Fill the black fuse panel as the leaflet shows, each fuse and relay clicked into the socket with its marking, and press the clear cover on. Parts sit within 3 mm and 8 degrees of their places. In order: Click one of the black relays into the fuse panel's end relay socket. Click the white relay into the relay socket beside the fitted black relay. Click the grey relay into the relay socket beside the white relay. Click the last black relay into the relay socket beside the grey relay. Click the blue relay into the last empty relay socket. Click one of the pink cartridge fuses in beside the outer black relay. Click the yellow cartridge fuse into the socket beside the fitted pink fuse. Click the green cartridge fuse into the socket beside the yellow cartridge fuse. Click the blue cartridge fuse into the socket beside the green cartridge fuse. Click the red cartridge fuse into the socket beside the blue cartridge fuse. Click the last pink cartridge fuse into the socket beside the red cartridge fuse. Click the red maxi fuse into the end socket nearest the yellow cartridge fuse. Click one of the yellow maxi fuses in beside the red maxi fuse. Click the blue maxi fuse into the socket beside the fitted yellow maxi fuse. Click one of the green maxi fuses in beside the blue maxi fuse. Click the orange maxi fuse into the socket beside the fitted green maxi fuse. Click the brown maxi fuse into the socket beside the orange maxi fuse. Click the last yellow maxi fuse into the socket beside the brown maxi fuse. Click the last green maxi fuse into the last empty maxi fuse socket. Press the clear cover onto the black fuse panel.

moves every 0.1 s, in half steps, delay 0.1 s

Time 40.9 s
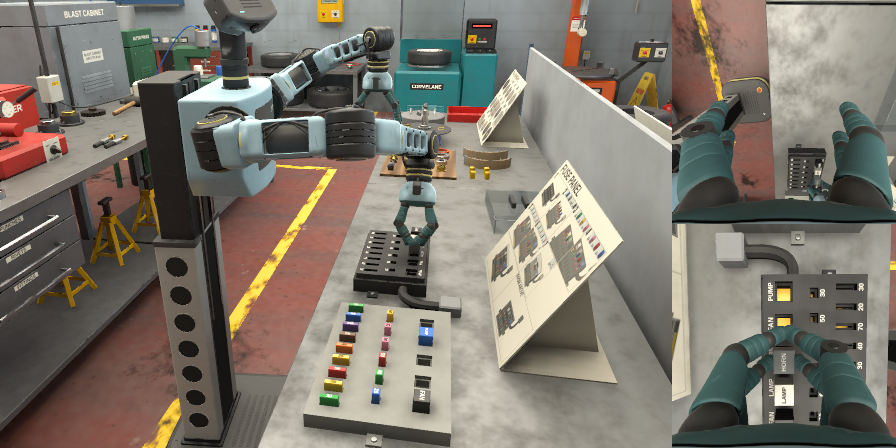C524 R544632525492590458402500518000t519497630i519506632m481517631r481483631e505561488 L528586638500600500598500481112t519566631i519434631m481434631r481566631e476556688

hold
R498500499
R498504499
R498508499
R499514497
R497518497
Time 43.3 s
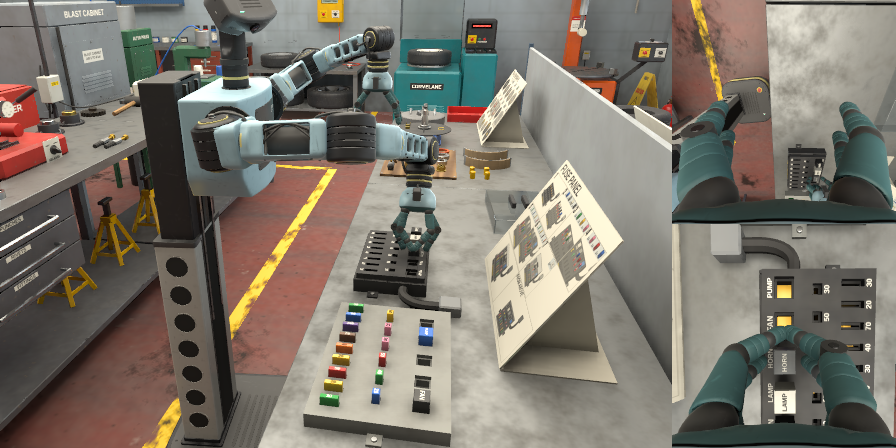C524 R544635525492590458402500518000t519497630i519506632m481528629r481472630e505562489 L528586638500600500598500481112t519566631i519434631m481434631r481566631e476556688

Rm500498501r500501501
hold
Rm500499501
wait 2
R496484498
R496466494
R494454473
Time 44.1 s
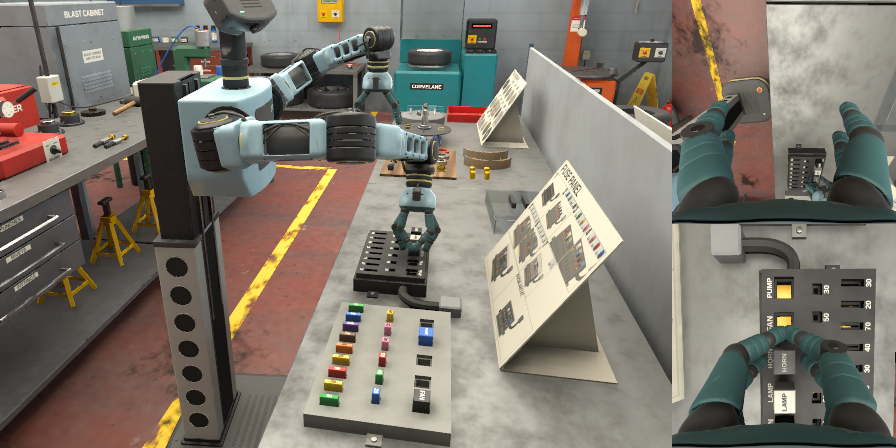C524 R544635525492590458402500518000t519497630i519506632m481527631r481473631e505562488 L528586638500600500598500481112t519566631i519434631m481434631r481566631e476556688

R492454447
R488468412
R484484384
R483494367
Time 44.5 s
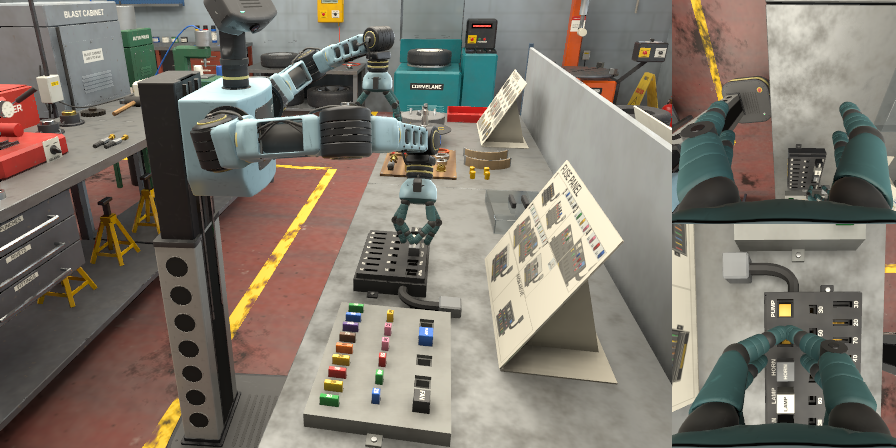C524 R543627518492591458402500518000t519497630i519506632m481527631r481473631e502558481 L528586638500600500598500481112t519566631i519434631m481434631r481566631e476556688

R481500361e438492410
R480502359
R479502361
R482502359
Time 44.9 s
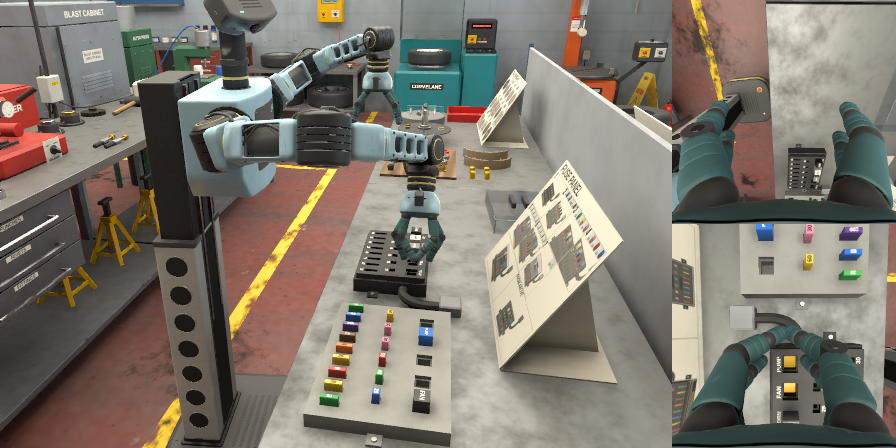C524 R541627495492591459402500518000t519497630i519506632m481527631r481473631e492557465 L528586638500600500598500481112t519566631i519434631m481434631r481566631e476556688

R480502359
R480504359 L498498499
R480504359
R481504361e437510460
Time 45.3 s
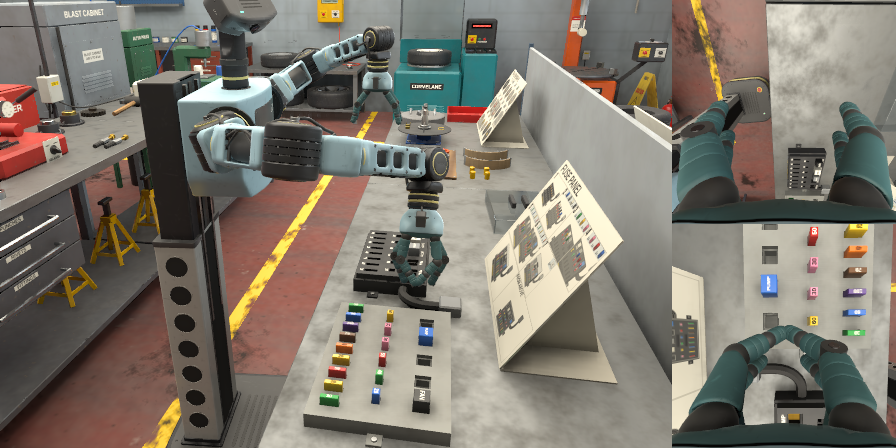C524 R538628471492591459402500518000t519497630i519506632m481527631r481473631e480559453 L528586638500600500598500481112t519566631i519434631m481434631r481566631e476556688

R481502361
R482502359
R482502359
R482502359
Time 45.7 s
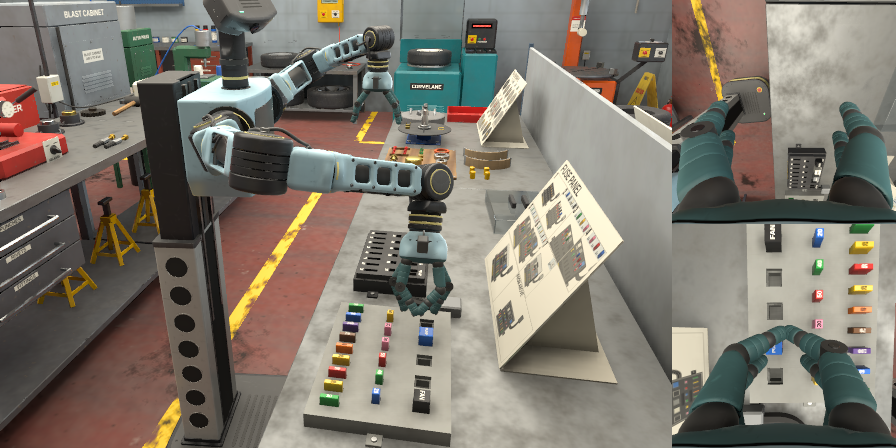C524 R535628447492591459402499518000t519497630i519506632m481527631r481473631e469561446 L528586638500600500598500481112t519566631i519434631m481434631r481566631e476556688

R482502359
R482506359
R482510364
R485522383
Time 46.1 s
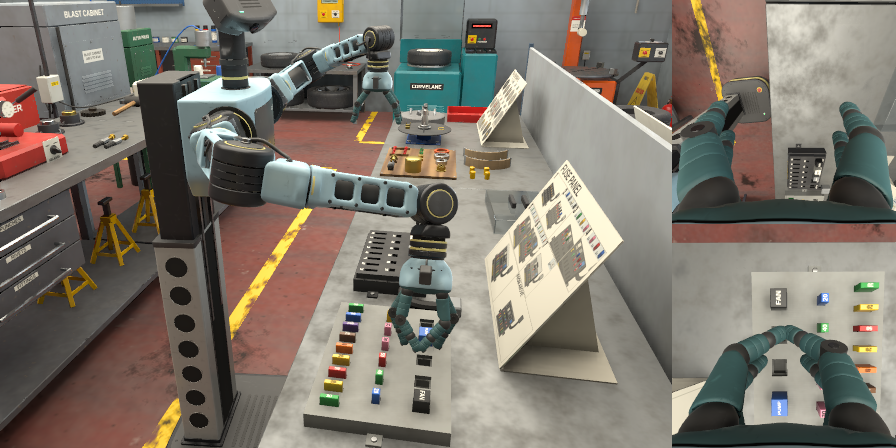C524 R533629423492591459402499518000t519497630i519506632m481527631r481473631e462564443 L528586638500600500598500481112t519566631i519434631m481434631r481566631e476556688

R487530409
R491538444
R496538474
R499530491
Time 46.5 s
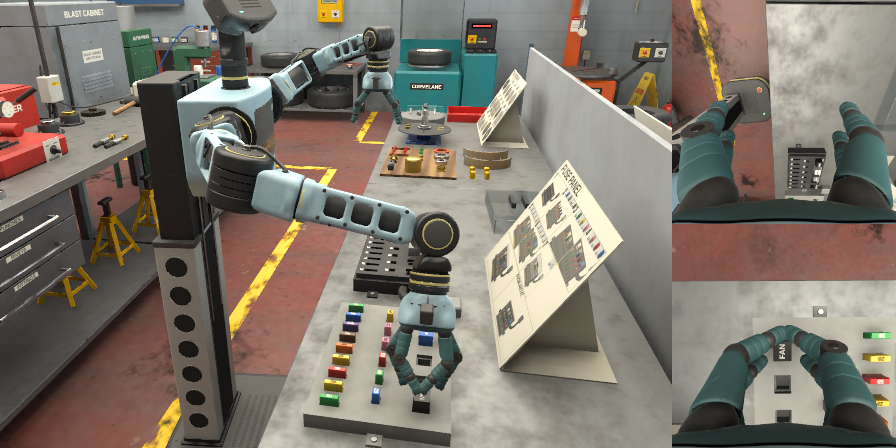C524 R531634406491591459402499519000t519497630i519506632m481527631r481473631e462566443 L528586638500600500598500481112t519566631i519434631m481434631r481566631e476556688

R500520500
R497512501
R497506501
hold
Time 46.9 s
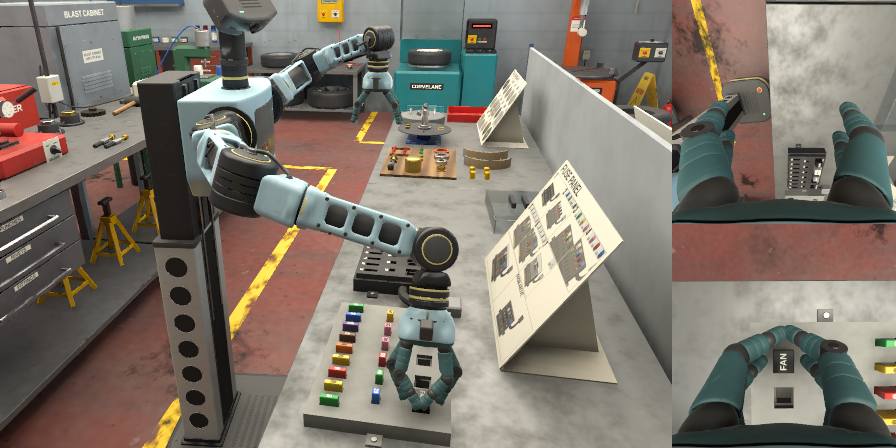C524 R531639405492591458402499518000t519497630i519506632m481527631r481473631e463567444 L528586638500600500598500481112t519566631i519434631m481434631r481566631e476556688

R499500502
R499500502
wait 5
R498498504
hold
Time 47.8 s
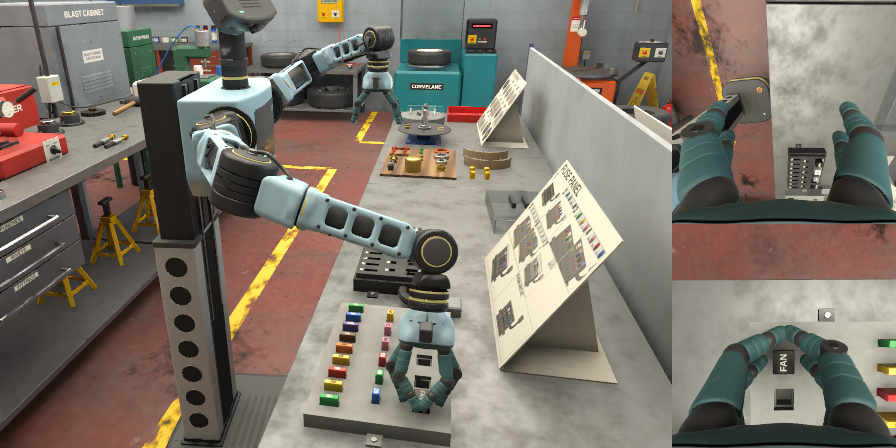C524 R531639405492591458402500518000t519497630i519506632m481527631r481473631e463567444 L528586638500600500598500481112t519566631i519434631m481434631r481566631e476556688

hold
hold
Rt500508497i500475485m500495500r500505500
Rt500499501i500498499
Rm500495500r500505500
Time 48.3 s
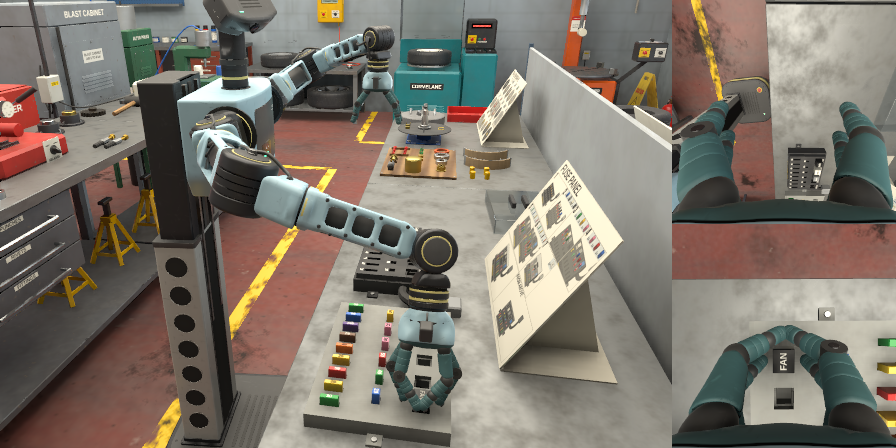C524 R531639405492591458402500518000t519496631i519506632m481526631r481474631e463567444 L528586638500600500598500481112t519566631i519434631m481434631r481566631e476556688

Rm500495500r500505500
Ri500497499m500495500r500505500
Rm500495500r500505500
Rm500495500r500505500
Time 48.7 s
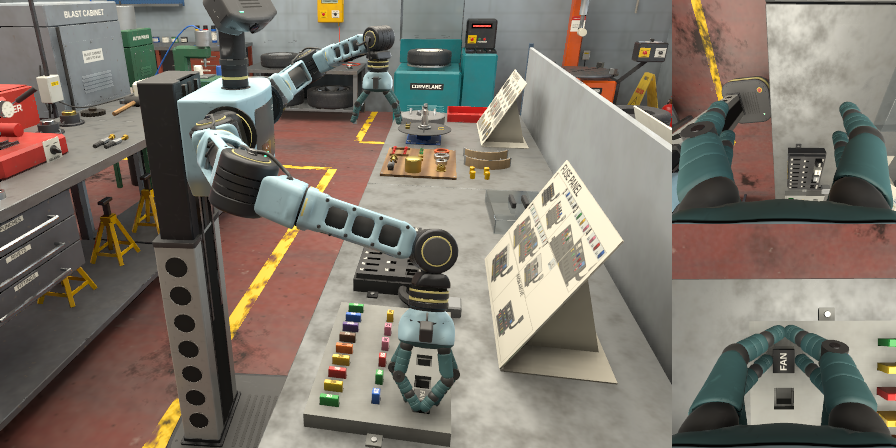C524 R531639405492591458402500518000t519494632i519508632m481519631r481480631e463567444 L528586638500600500598500481112t519566631i519434631m481434631r481566631e476556688

Rt500508496i500487494m500489496r500510497
R497486501t500518490i500472483m500474487r500526488
R497466501t500526482i500461469m500461475r500539476
R499442508t500528480i500459465m500460472r500541472
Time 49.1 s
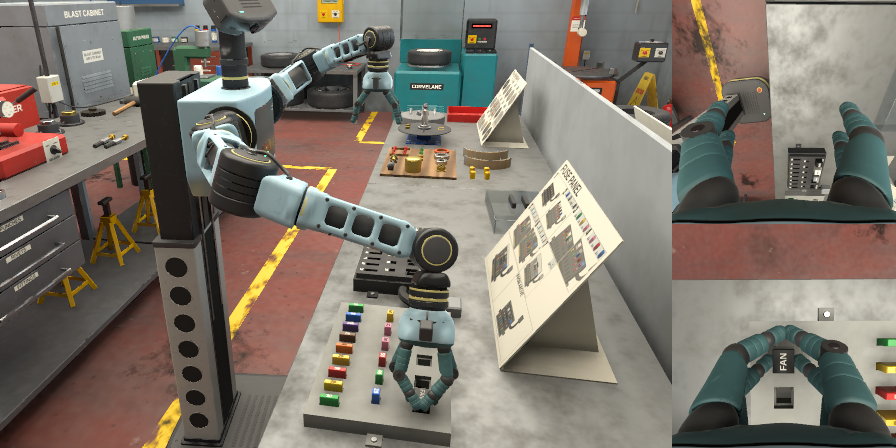C524 R531638405492591458402500518000t519496631i519506632m481517631r481482631e463567444 L528586638500600500598500481112t519566631i519434631m481434631r481566631e476556688

R499422523t500527481m500460473
R504422552t500526482r500540473
R508438588
R512462618
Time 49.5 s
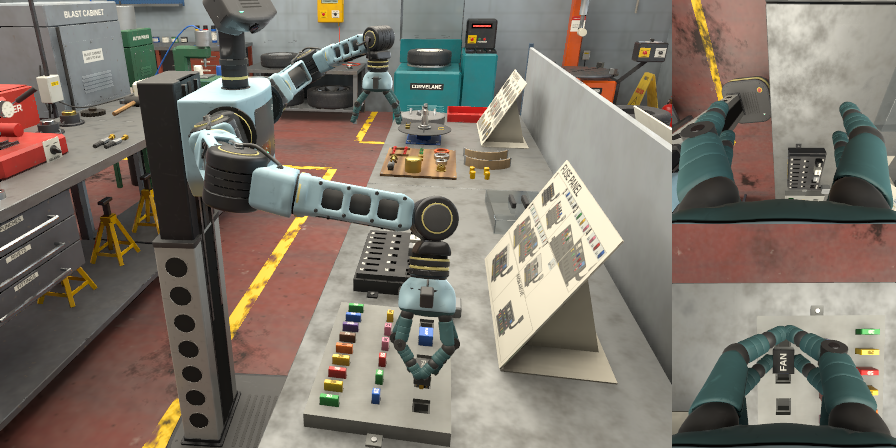C524 R531627410493591458402500518000t519497630i519506632m481516631r481482631e460565443 L528586638500600500598500481112t519566631i519434631m481434631r481566631e476556688

R513480636
R513492643
R512498644e543484516
R514500645e550480521
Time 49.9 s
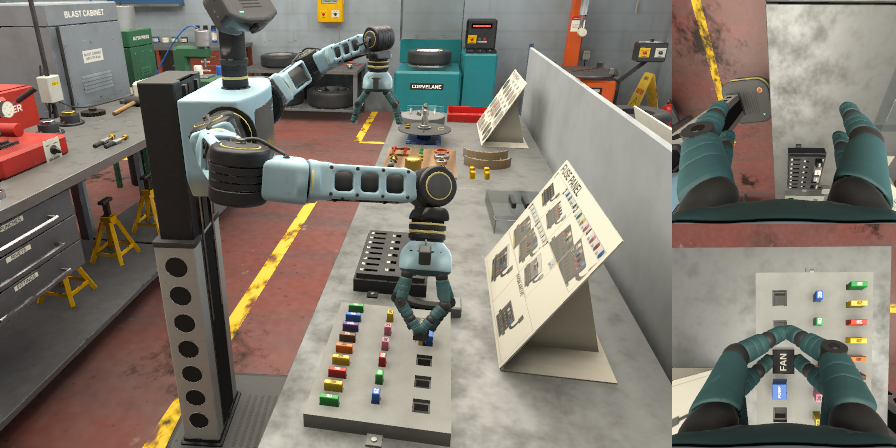C524 R534623433493590458402500518000t519497630i519506632m481516631r481482631e462564443 L528586638500600500598501481112t519566631i519434631m481434631r481566631e476556688

R512500644e558480527
R513500647e564480534
R511500646e567486537
R511500646e575486548
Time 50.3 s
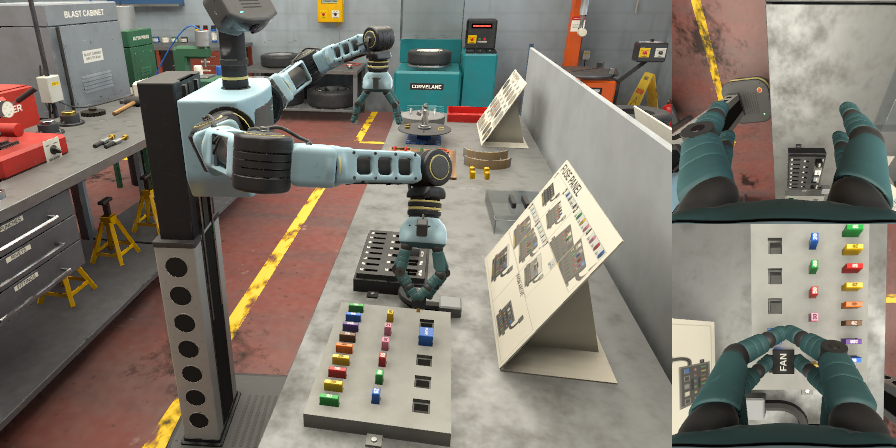C524 R537623460492590457402500518000t519497630i519506632m481516631r481482631e473560449 L528586638500600500598501481112t519566631i519434631m481434631r481566631e476556688

R512500644
R512500644
R512500644
R512502644
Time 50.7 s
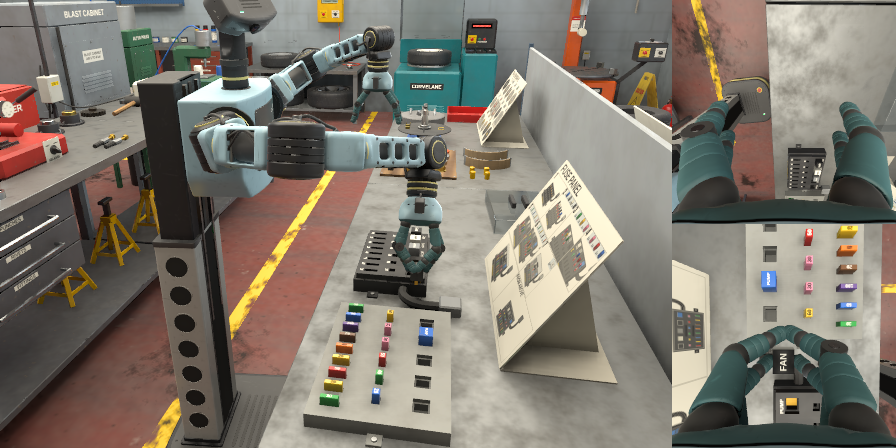C524 R539623481492590457402500518000t519497630i519506632m481516631r481482631e483558456 L528586638500600500598500481112t519566631i519434631m481434631r481566631e476556688

R511504646
R511510636
R508518617
R505528585
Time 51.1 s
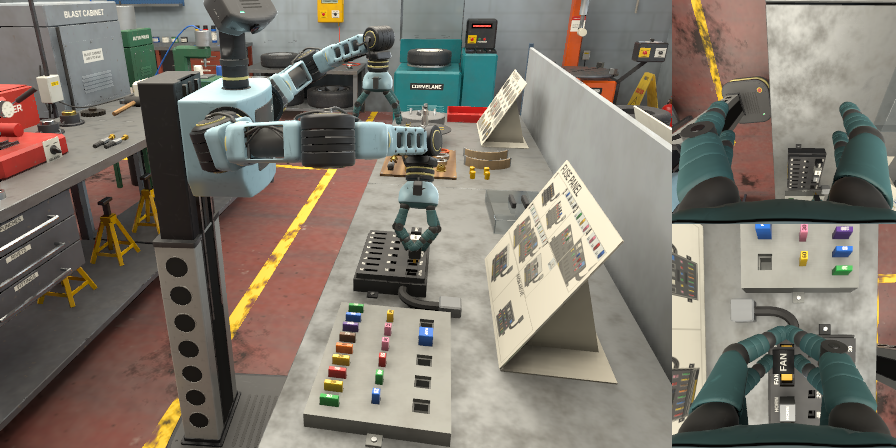C524 R541624505492590457402500518000t519497630i519506632m481516631r481482631e495558469 L528586638500600500598500481112t519566631i519434631m481434631r481566631e476556688

R502534551
R500534524e514508523
R498528510e509506515
R497518503e504504506
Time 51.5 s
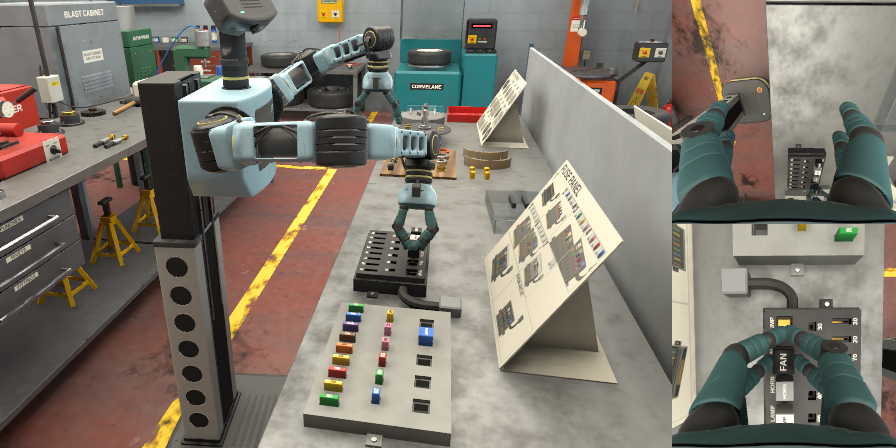C524 R542629514492590458402499518000t519497630i519506632m481516631r481482631e501560478 L528586638500600500598500481112t519566631i519434631m481434631r481566631e476556688

hold
R498504499
R499502497
hold
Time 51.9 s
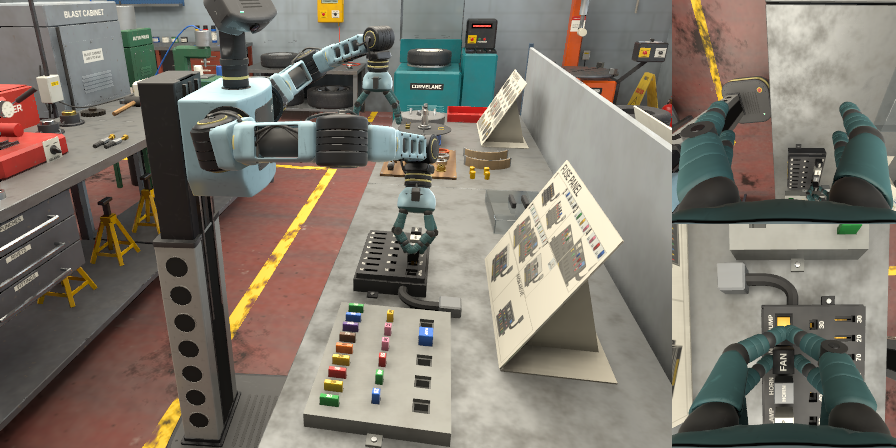C524 R542631514492590458402500518000t519497630i519506632m481516631r481482631e501561478 L528586638500600500598500481112t519566631i519434631m481434631r481566631e476556688

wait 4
R497500497
hold
hold
hold
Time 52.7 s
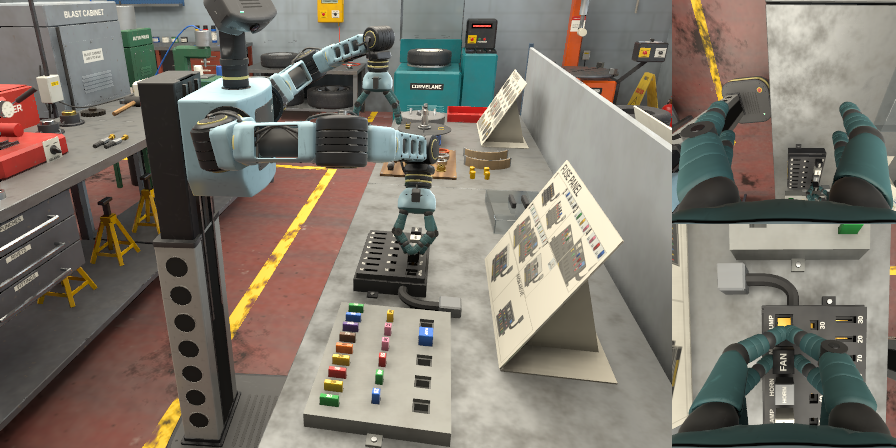C524 R542631514492590458402500518000t519497630i519506632m481516631r481482631e501561478 L528586638500600500598500481112t519566631i519434631m481434631r481566631e476556688

R496500498
R496502500
R496504500
R497506501
R498514499
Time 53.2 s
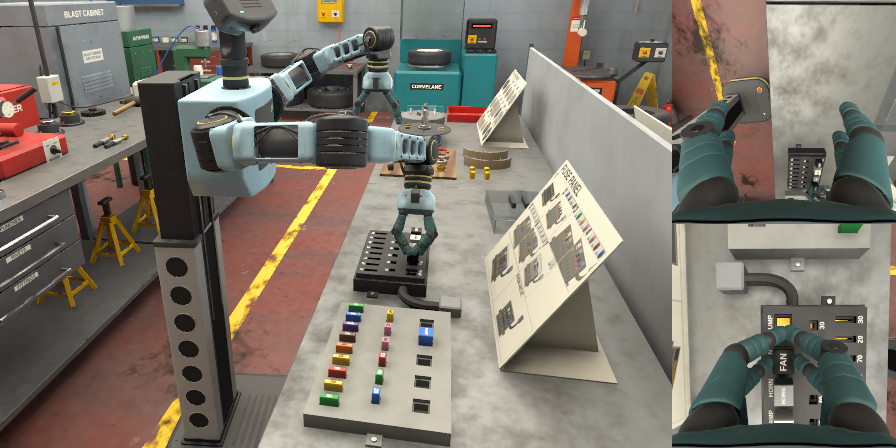C524 R541632514492590458402500518000t519497630i519506632m481516631r481482631e501561478 L528586638500600500598500481112t519566631i519434631m481434631r481566631e476556688

R498520499
R496522498
R496522498
R497520497
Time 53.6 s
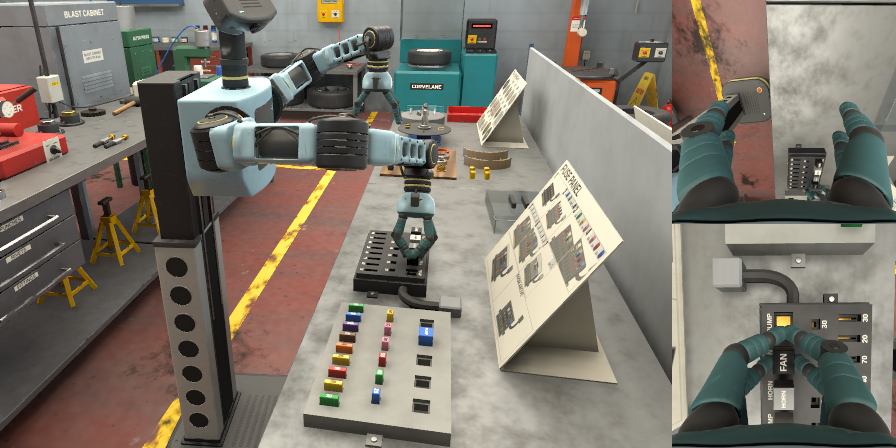C524 R541634514492590458402500518000t519497630i519506632m481516630r481482631e502562478 L528586638500600500598500481112t519566631i519434631m481434631r481566631e476556688

hold
R497506497
R496498498
R498496499
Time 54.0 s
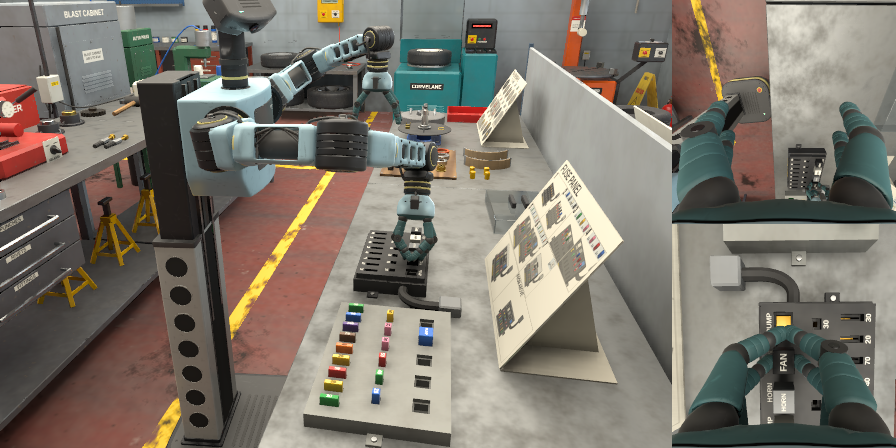C524 R541635514492591458402500518000t519497630i519506632m481516630r481482630e502563478 L528586638500600500598500481112t519566631i519434631m481434631r481566631e476556688

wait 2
R496498498
hold
Rt500525484m500496497r500503497
Rm500509499r500490499
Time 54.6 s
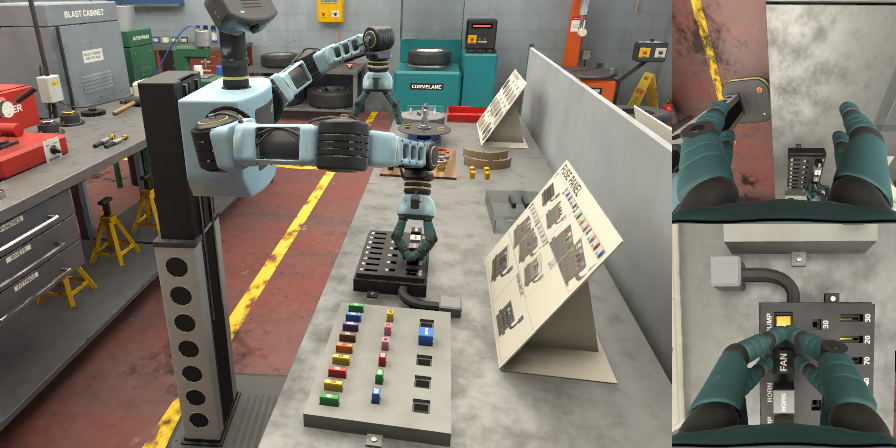C524 R541635514492590458402500518000t519497630i519506632m481517631r481482630e502563478 L529586638500600500598500481112t519566631i519434631m481434631r481566631e476556688

Rm500508498
Rm500509499r500490499
Rt500525484m500508501r500494501
Rm500504501r500499501
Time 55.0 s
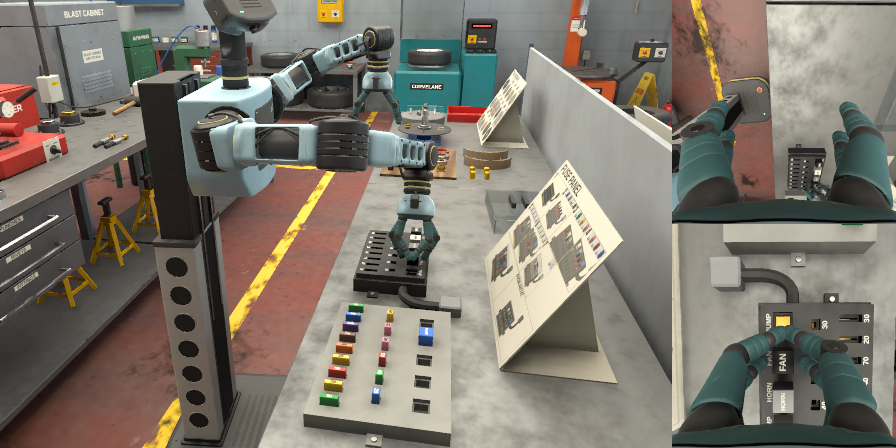C524 R541635514492590458402500518000t519497630i519506632m481525629r481472629e502563478 L528586638500600500598500481112t519566631i519434631m481434631r481566631e476556688

Rm500501501
Rm500499501r500502501
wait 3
R499484497
R498468495
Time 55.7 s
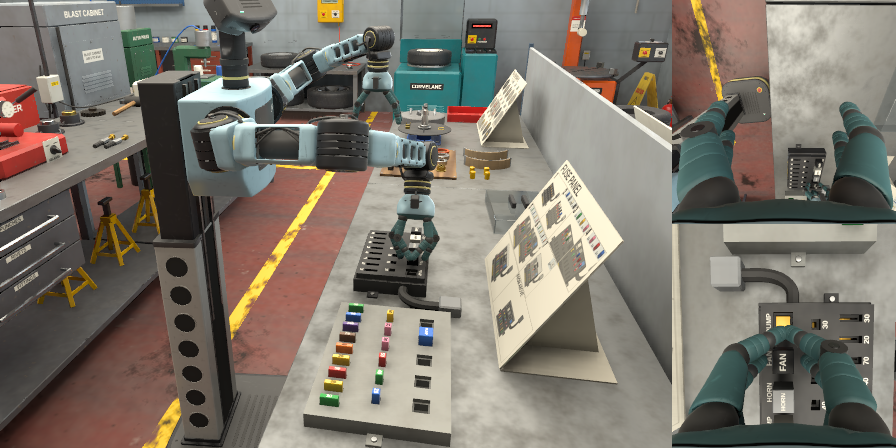C524 R541635514492590458402500518000t519497630i519506632m481527631r481473631e502563478 L528586638500600500598500481112t519566631i519434631m481434631r481566631e476556688

R497456477
R495456452
R494468417
R493484390
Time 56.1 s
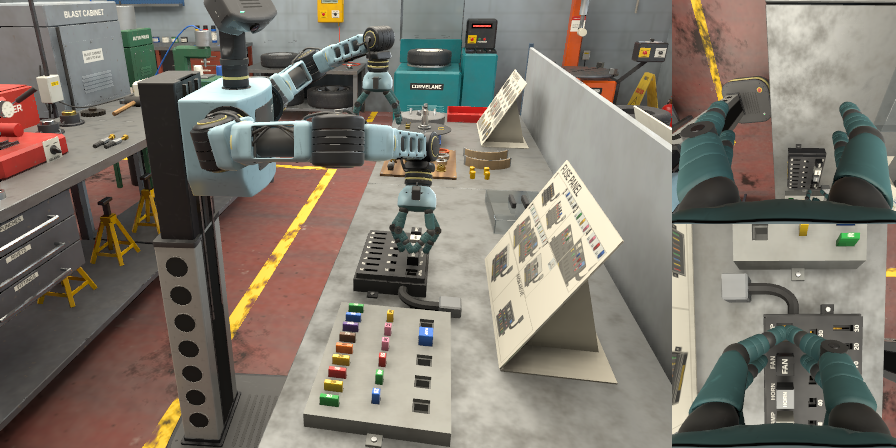C524 R541628509492591458402500518000t519497630i519506632m481527631r481473631e500560475 L528586638500600500598500481112t519566631i519434631m481434631r481566631e476556688

R492496372
R492502368
R490504367
R489506369
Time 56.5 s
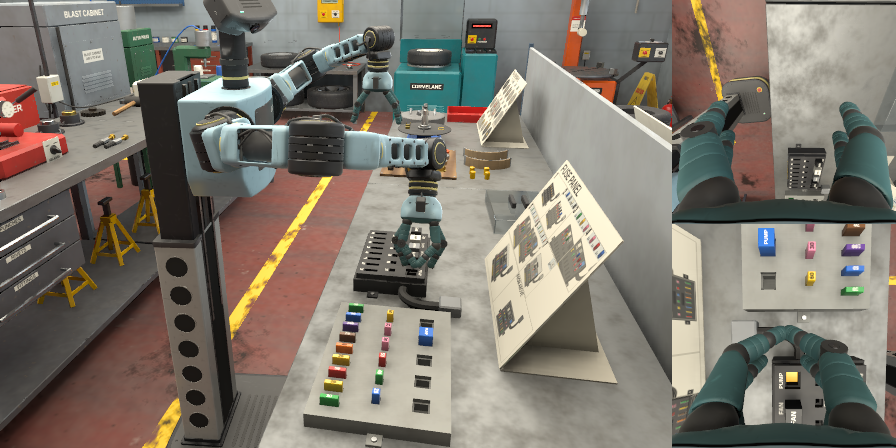C524 R541627488492591459402500518000t519497630i519506632m481527631r481473631e491559463 L528586638500600500598500481112t519566631i519434631m481434631r481566631e476556688

R489506369e443502451
R492506368
R492510368
R492516372
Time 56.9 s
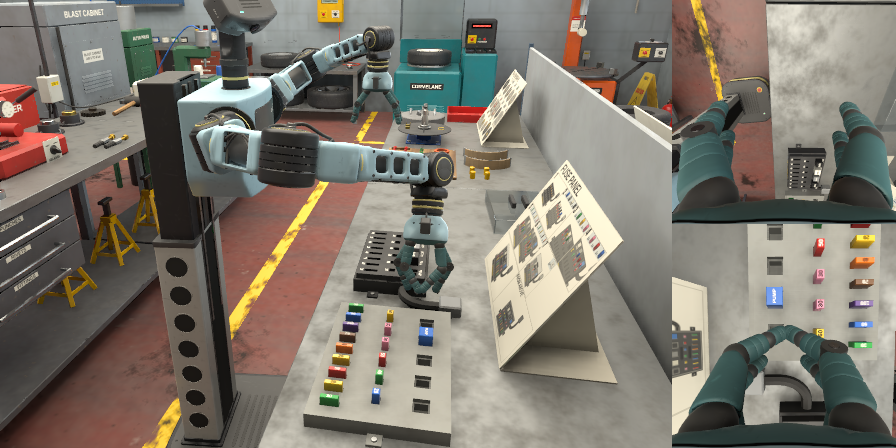C524 R540629466492591459402499518000t519497630i519506632m481527631r481473631e480560453 L528586638500600500598500481112t519566631i519434631m481434631r481566631e476556688

R492526392
R493536416
R495540450
R497538477
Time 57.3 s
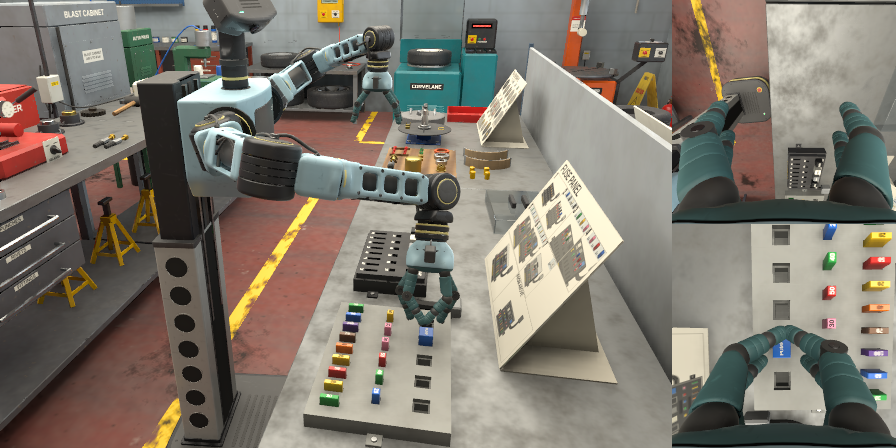C524 R539633448491591459402499518000t519497630i519506632m481527631r481473631e473563448 L528586638500600500598500481112t519566631i519434631m481434631r481566631e476556688

R499530493
R498520499
R498512499
R497508501
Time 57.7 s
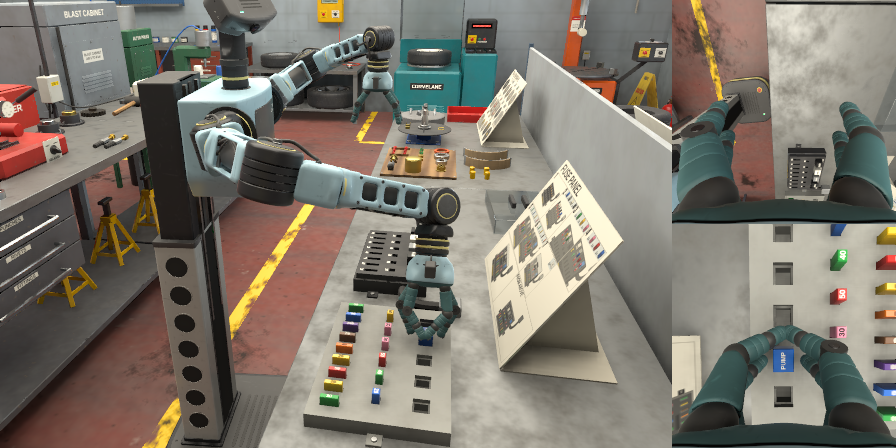C524 R539638446492591458402499518000t519497630i519506632m481527631r481473631e473565448 L528586638500600500598500481112t519566631i519434631m481434631r481566631e476556688

hold
hold
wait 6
Rt500499501i500497499m500496500r500505500
Ri500498499
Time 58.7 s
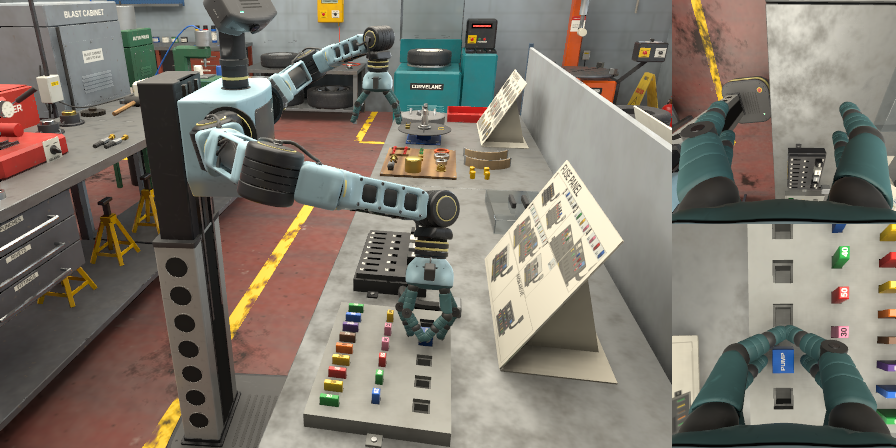C524 R539639446492591458402500518000t519497630i519506632m481527631r481473631e473565448 L528586638500600500598500481112t519566631i519434631m481434631r481566631e476556688

Rm500496500r500505500
Ri500497499m500496500r500505500
Rm500496500r500505500
Rm500496500r500505500
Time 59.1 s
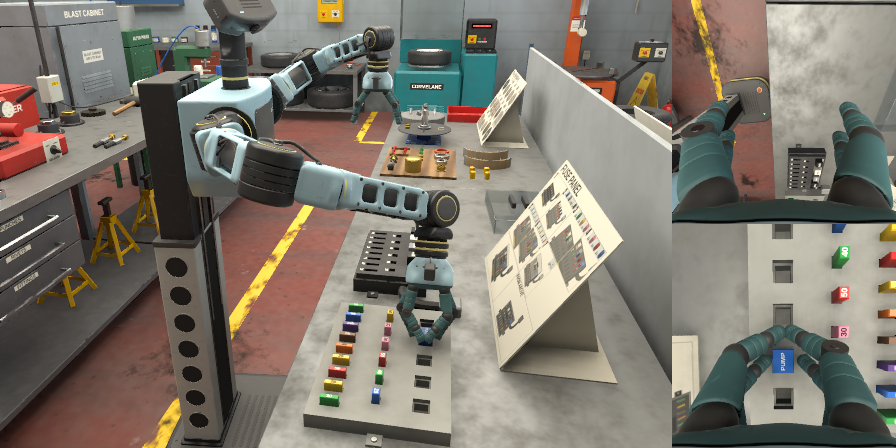C524 R539639446492591458402500518000t519494631i519508632m481522631r481478631e473565448 L528586638500600500598500481112t519566631i519434631m481434631r481566631e476556688

Rm500496500r500505500
Rm500496500r500499500
R497488501t500505498i500491496m500495499r500506498
R497470501t500514493i500477488m500481493r500520492
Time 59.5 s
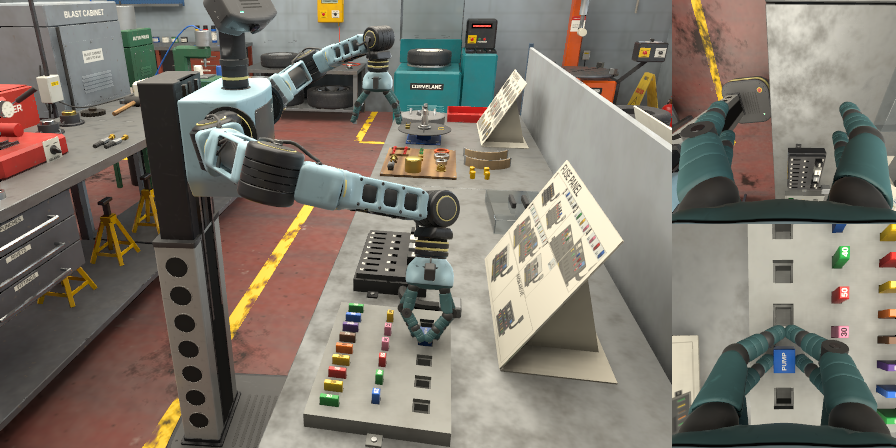C524 R539639446492591458402500518000t519495631i519508632m481519631r481481632e473565448 L528586638500600500598500481112t519566631i519434631m481434631r481566631e476556688

R499446508t500523486i500465475m500468482r500535481
R498426519t500528480i500459465m500460473r500541472
R500422546m500460473
R500436581t500526481i500459465e523472517
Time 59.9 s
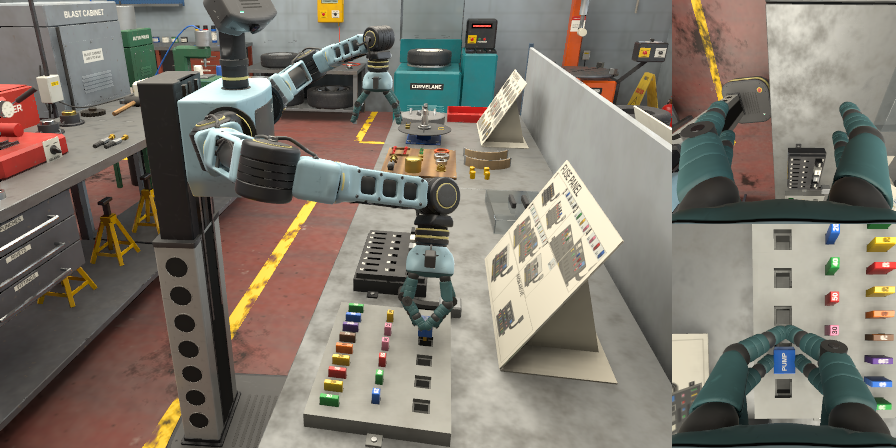C524 R539632448492591458402500518000t519497630i519506632m481518631r481483631e472563448 L528586638500600500598501481112t519566631i519434631m481434631r481566631e476556688

R501458609r500540473e539476526
R502478627e552478536
R501492635
R500498637
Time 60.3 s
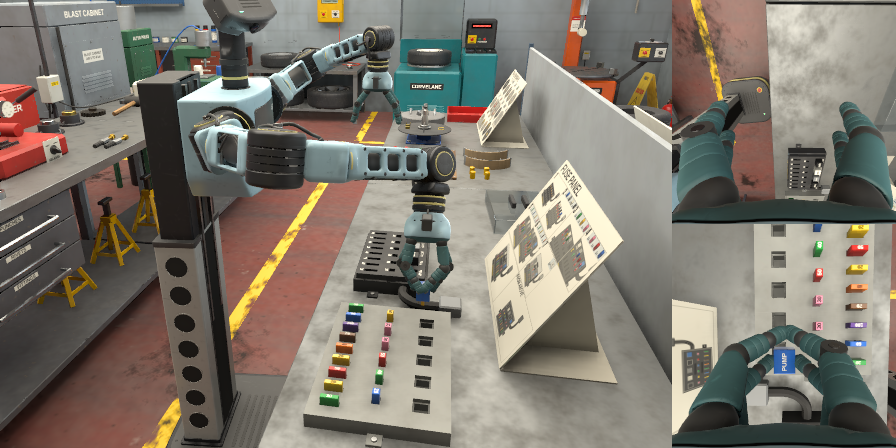C524 R539623463492590458402500518000t519497630i519506632m481517630r481483631e477559451 L528586638500600500598500481112t519566631i519434631m481434631r481566631e476556688

R499502639
R500504637
R499512628
R499520608
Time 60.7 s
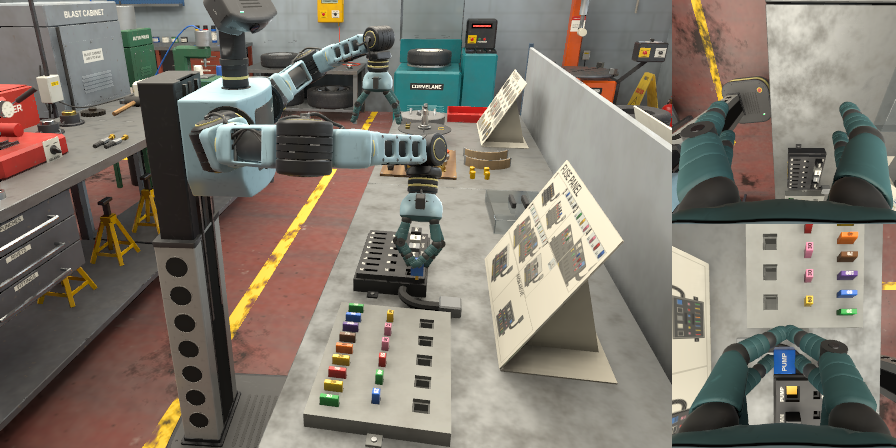C524 R539623486492590458402500518000t519497630i519506632m481517630r481483631e488558460 L528586638500600500598500481112t519566631i519434631m481434631r481566631e476556688

R498528580e540506548
R497534547
R497532523
R497526507
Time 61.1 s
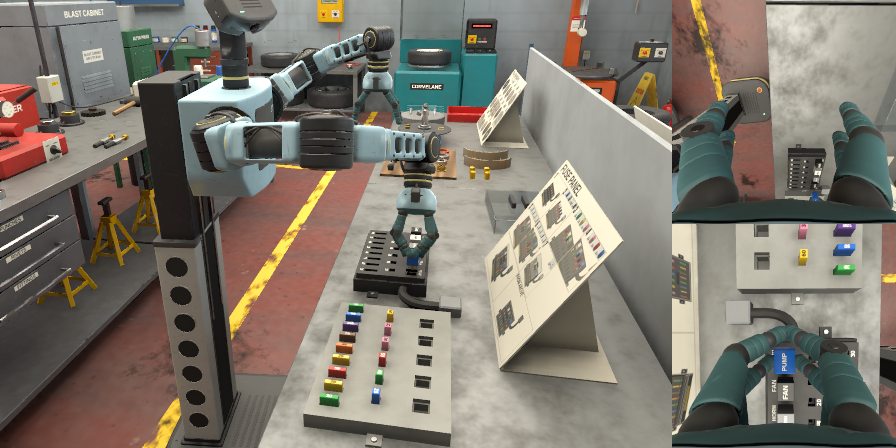C524 R539628502492590458402500518000t519497630i519506632m481517630r481483631e496559469 L528586638500600500598500481112t519566631i519434631m481434631r481566631e476556688

R497518501
R498510499
hold
R498502499
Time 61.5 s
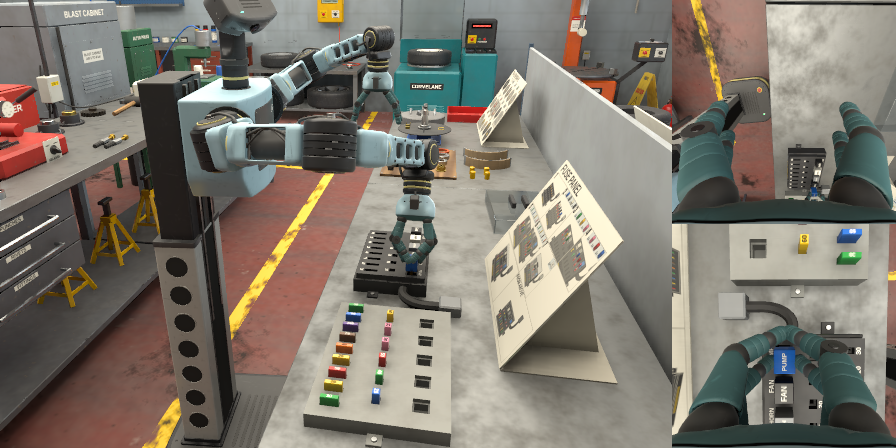C524 R539631503492590458402500518000t519497630i519506632m481517630r481483631e496560470 L528586638500600500598500481112t519566631i519434631m481434631r481566631e476556688

hold
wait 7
R497500497
R499502497
R499506497
